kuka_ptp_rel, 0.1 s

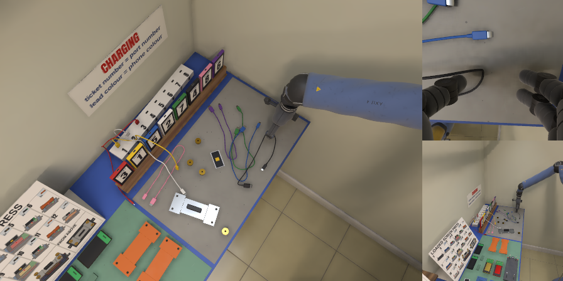R joints 38 130 -87 97 -46 25 -155, 75 -998 863, 0 0 -100, -73 -68 0, 72, tips 0 -48 177, 15 46 178, -15 46 178. Torso joints 596. Base. Camera 427 -610 1880, -8 -35 -94, -98 19 1

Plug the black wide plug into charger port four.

PTP_REL {A1 -0.27, A2 0.42, A3 2.10, A4 2.33, A5 -2.43, A6 -2.14, A7 3.52}
GRIP(72.2)
